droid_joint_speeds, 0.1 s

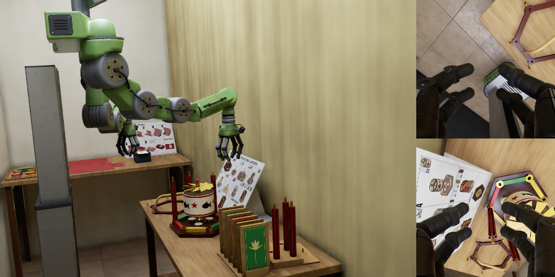R joints -30 45 22 34 136 125 -38, 600 101 305, 0 0 -100, -91 -41 0, 40, tips 19 -28 147, 18 28 146, -18 28 146, -18 -28 146. L joints 70 -17 79 46 127 139 -168, 223 592 287, -1 0 -100, 71 -71 0, 30, tips 18 23 147, 18 -23 147, -18 -23 147, -18 23 147. Torso joints 841. Base. Camera -19 -1558 642, 30 94 -14, 95 -31 -6

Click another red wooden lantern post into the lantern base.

[0.30, -0.48, 0.37, 0.23, -0.12, 0.20, -0.43, 0.68, 0.000, 0.000, 0.000, 0.000, 0.000, 0.000, 0.000, 0.000, 0.000, 0.000, 0.000, 0.000, 0.00, 0.00, 0.00, 0.00, 0.00, 0.00, 0.00, 0.76, 0.000, 0.000, 0.000, 0.000, 0.000, 0.000, 0.000, 0.000, 0.000, 0.000, 0.000, 0.000, 0.000, 0.000, 0.000, 0.00]
